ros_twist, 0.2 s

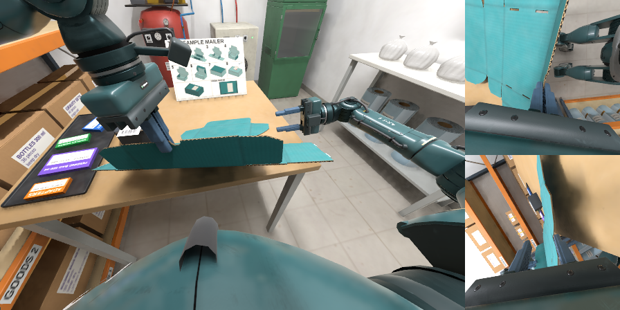R 525 -239 133, 16 96 -22, -27 -17 -95, 46. L 341 79 239, -4 -17 -99, -97 26 0, 2. Base. Camera 109 -12 434, 68 -11 -72, -15 -99 0

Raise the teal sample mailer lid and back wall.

right_twist: {linear: {x: -0.001, y: 0.030, z: -0.095}, angular: {x: 0.33, y: 0.36, z: -0.10}}
right_gripper: {position: 0.046}
left_twist: {linear: {x: 0.000, y: 0.000, z: 0.000}, angular: {x: 0.00, y: 0.00, z: 0.00}}
left_gripper: {position: 0.000}
cmd_vel: {linear: {x: 0.000, y: 0.000}, angular: {z: 0.00}}
